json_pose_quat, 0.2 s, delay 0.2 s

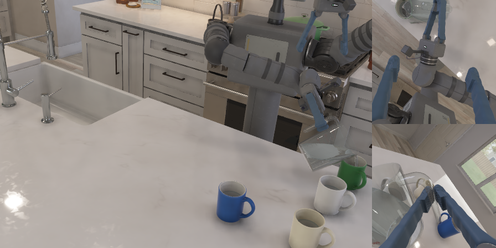R 532 325 232, 89 42 -17, 37 -46 81, 1. L 417 262 429, 0 -1 -100, 46 -89 0, 124. Camera 1702 436 789, -79 -39 -47, -46 88 6
{"right": {"position": [0.532, 0.325, 0.232], "rotation": [0.167, 0.583, 0.493, 0.624], "gripper": 0.001}, "left": {"position": [0.417, 0.262, 0.429], "rotation": [0.003, 0.972, 0.235, -0.001], "gripper": 0.124}}

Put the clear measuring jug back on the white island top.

{"right": {"position": [0.540, 0.312, 0.215], "rotation": [0.105, 0.620, 0.456, 0.629], "gripper": 0.000}, "left": {"position": [0.416, 0.262, 0.429]}}
